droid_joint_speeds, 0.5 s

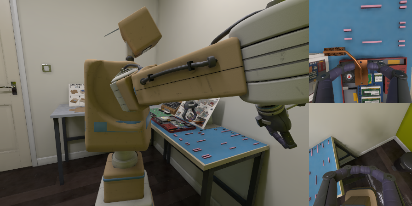R joints 118 62 -100 120 -66 -11 -108, 489 -319 213, 62 16 -77, -15 -93 -32, 0, tips 0 -6 129, 0 4 129. L joints 104 37 -109 76 -72 19 145, 477 302 75, 3 -19 -98, -97 -25 2, 25, tips 0 22 130, 0 -20 131. Torso joints 449. Base. Camera 19 -653 400, 18 97 -19, 98 -18 4

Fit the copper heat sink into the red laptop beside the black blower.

[0.00, 0.00, 0.00, 0.00, 0.00, 0.00, 0.00, 1.00, 0.000, 0.000, 0.000, 0.000, 0.000, 0.000, -0.01, 0.32, 0.00, 0.21, -0.02, -0.06, -0.12, 0.91, 0.000, 0.000, 0.000, 0.000, 0.000, 0.000, 0.000, 0.000, 0.000, 0.000]
